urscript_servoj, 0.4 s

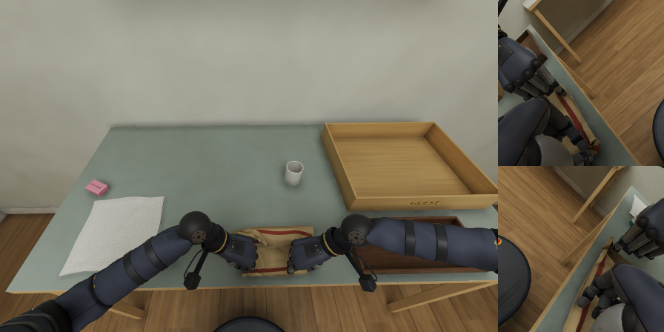R joints 52 59 -96 117 82 -38 -50, 308 -149 17, 0 -1 -100, -14 99 -1, 22, tips 15 21 124, 15 73 125, 6 44 74, -10 40 66, -21 39 60. L joints 16 29 -51 115 -124 72 137, 311 17 29, 0 -1 -100, 13 99 -1, 0, tips 15 -43 123, 16 -55 124, 7 -45 63, -10 -43 56, -22 -41 51. Torso joints 804. Base. Head 0 49. Camera 128 0 673, 66 0 -75, 0 -100 0
servoj([0.9036, 1.0350, -1.6750, 2.0452, 1.4358, -0.6683, -0.8738]) # right
rq_move(197) # right
set_thumb([0.015, 0.021, 0.124]) # right
set_index([0.015, 0.073, 0.125]) # right
set_middle([0.006, 0.044, 0.074]) # right
set_ring([-0.010, 0.040, 0.066]) # right
set_little([-0.021, 0.039, 0.060]) # right
servoj([0.2706, 0.5062, -0.8866, 2.0106, -2.1682, 1.2603, 2.3945]) # left
rq_move(255) # left
set_thumb([0.015, -0.043, 0.123]) # left
set_index([0.016, -0.055, 0.124]) # left
set_middle([0.007, -0.045, 0.063]) # left
set_ring([-0.010, -0.043, 0.056]) # left
set_little([-0.022, -0.041, 0.051]) # left
set_torso([0.804])
set_base([0.000, 0.000, 0.0000])
set_head([-0.0006, 0.8500])

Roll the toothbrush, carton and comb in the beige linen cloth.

servoj([0.8946, 1.0267, -1.6763, 2.0256, 1.4431, -0.6601, -0.8920]) # right
rq_move(196) # right
set_thumb([0.015, 0.022, 0.124]) # right
set_middle([0.006, 0.044, 0.073]) # right
servoj([0.2723, 0.5048, -0.8867, 2.0080, -2.1671, 1.2611, 2.3940]) # left
set_thumb([0.018, -0.059, 0.116]) # left
set_index([0.019, -0.040, 0.118]) # left
set_middle([0.007, -0.044, 0.063]) # left
set_ring([-0.011, -0.043, 0.055]) # left
set_little([-0.021, -0.041, 0.051]) # left
set_base([0.000, 0.000, 0.0005])
